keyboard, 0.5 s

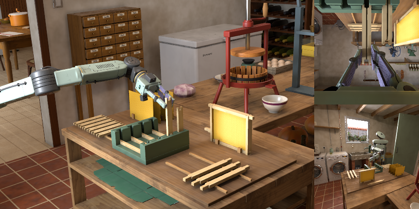R 9 543 1666, 57 43 -70, 78 0 63, 23. Base. Camera 1583, -2 31 95, 100 5 0

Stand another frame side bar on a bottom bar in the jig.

> f20 w1 x23
